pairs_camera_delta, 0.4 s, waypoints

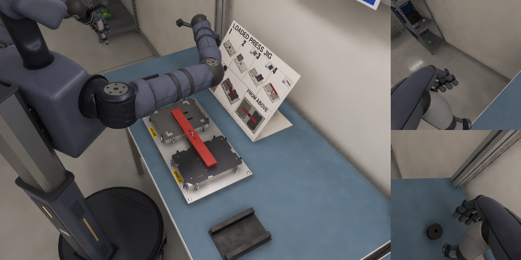R 51 -368 1402, 2 66 75, 41 -69 60, 53, tips 15 13 124, 21 80 126, 4 81 125, -13 81 122, -27 83 109. L -395 -421 1343, 28 62 74, 12 74 -66, 68, tips 15 -5 125, 21 -87 125, 4 -88 125, -12 -89 122, -27 -89 109. Base. Camera 897, -1 -66 -75

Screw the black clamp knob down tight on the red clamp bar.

R: position x=-12 y=+27 z=+43 rotation rx=+0.0 ry=+0.1 rz=+0.0 grip=-1 thumb thumb_x=+0 thumb_y=+2 thumb_z=+0 index index_x=+0 index_y=-2 index_z=+0 middle middle_x=+0 middle_y=-2 middle_z=+0 ring ring_x=+0 ring_y=-2 ring_z=+0 little little_x=+0 little_y=-3 little_z=+0 | L: position x=+0 y=+0 z=+0 grip=-1 thumb thumb_x=+1 thumb_y=-1 thumb_z=+0 index index_x=+0 index_y=+0 index_z=+0 middle middle_x=+0 middle_y=+0 middle_z=+0 ring ring_x=+0 ring_y=+0 ring_z=+0 little little_x=-1 little_y=-2 little_z=-1 | base forward=+0 left=+0 turn_left=+0.0
